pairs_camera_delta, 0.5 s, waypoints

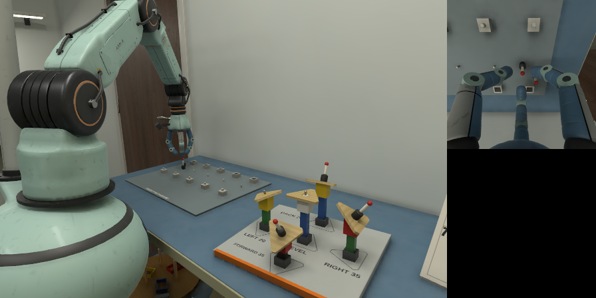R -166 11 1147, 4 97 22, -22 -21 95, 32, tips 0 -24 147, 21 12 147, -21 12 147. Base. Camera 348, -4 -97 -23

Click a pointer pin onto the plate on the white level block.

position x=+4 y=+43 z=+15 rotation rx=+0.2 ry=-0.4 rz=+0.0 grip=+1 thumb thumb_x=+0 thumb_y=+0 thumb_z=+0 index index_x=+0 index_y=+1 index_z=+0 middle middle_x=+0 middle_y=+0 middle_z=+0
